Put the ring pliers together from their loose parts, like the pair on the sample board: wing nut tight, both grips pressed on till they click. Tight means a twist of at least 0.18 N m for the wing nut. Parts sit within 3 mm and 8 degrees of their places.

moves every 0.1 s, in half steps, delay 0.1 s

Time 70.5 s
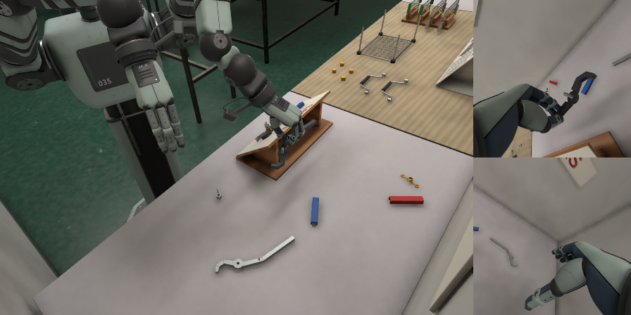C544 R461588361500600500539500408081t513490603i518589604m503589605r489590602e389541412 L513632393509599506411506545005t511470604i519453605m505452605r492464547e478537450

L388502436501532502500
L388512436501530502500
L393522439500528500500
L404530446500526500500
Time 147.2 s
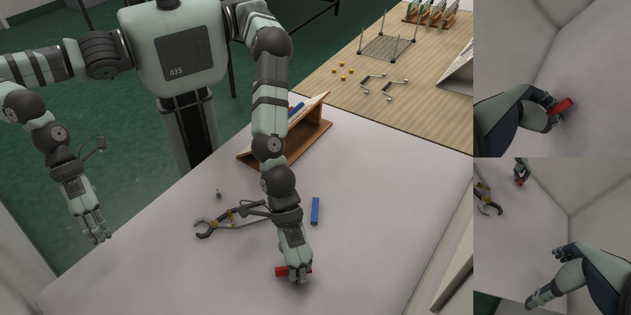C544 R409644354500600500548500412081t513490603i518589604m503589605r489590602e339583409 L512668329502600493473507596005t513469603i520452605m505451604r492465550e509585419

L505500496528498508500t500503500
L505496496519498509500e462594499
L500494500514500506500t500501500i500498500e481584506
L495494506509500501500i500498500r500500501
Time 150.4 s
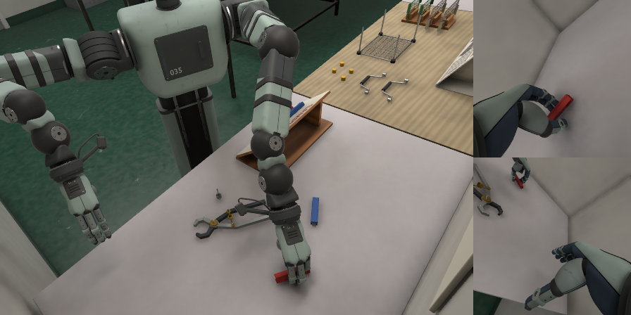C544 R409644354500600500548500412081t513490603i518589604m503589605r489590602e339583409 L511668330503599487473513595024t513479604i520442605m505443605r492466556e513585420

L499496509
L499492511t499502500
L500490513
L500490513t500499500
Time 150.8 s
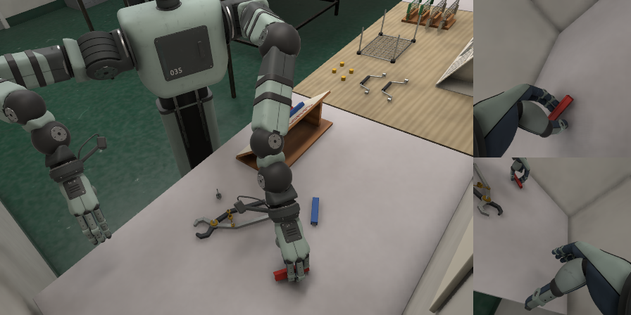C544 R409644354500600500548500412081t513490603i518589604m503589605r489590602e339583409 L511667332503599487473513595026t513481605i520442605m505443605r492466556e514584420

L500492513t500498500
L499492511
L499492511
L499494511
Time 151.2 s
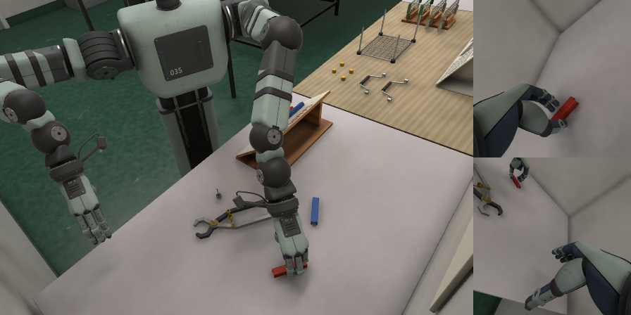C544 R409644354500600500548500412081t513490603i518589604m503589605r489590602e339583409 L510666334503599487473513595024t513479605i520442605m505443605r492466556e515581421

L499494509
L500494506
hold
hold
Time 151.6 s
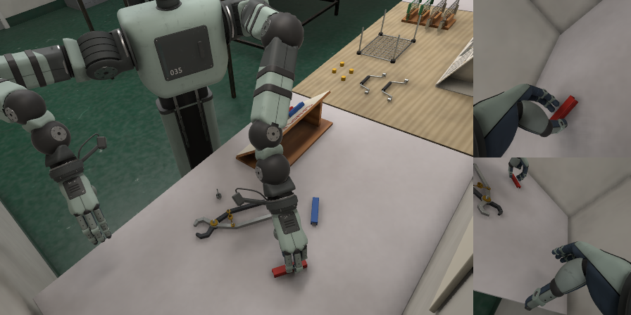C544 R409644354500600500548500412081t513490603i518589604m503589605r489590602e339583409 L510665335503599487473513595024t513479605i520442605m505443605r492466556e515580421

L502500493509498501500m500499500
L504504486516496503500t500504500i500496500m500496500
L501510489512498505500
L501514497
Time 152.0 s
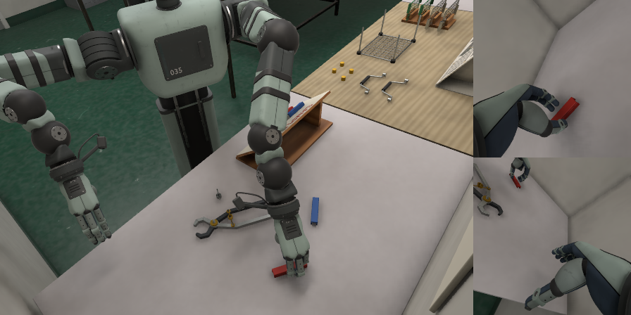C544 R409644354500600500548500412081t513490603i518589604m503589605r489590602e339583409 L511666333502600494472506596028t512481605i520440605m505441605r492466556e513582420

hold
hold
hold
L501498504t500496500i500502500m500502500
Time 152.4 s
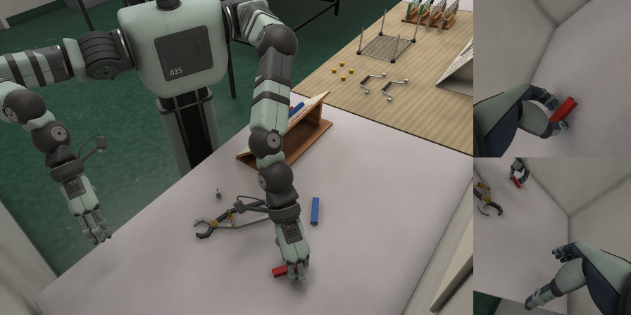C544 R409644354500600500548500412081t513490603i518589604m503589605r489590602e339583409 L510667332501600495472505596032t512483605i520438605m505439605r492466556e512585420

Lt500493500i500505500m500505500
Li500505500
Lt500494500i500505500m500505500
Lt500495500i500505500m500505500
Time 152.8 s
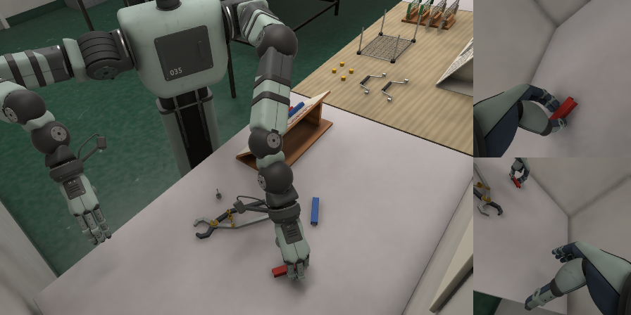C544 R409644354500600500548500412081t513490603i518589604m503589605r489590602e339583409 L510667332501600495472505596021t512477605i520443605m505443605r492466556e512585420

Lt500495500i500505500m500505500
Lt500495500i500505500m500505500
Lt500499500i500506500m500501500
Lt501493498i499503499m500503499r500500499
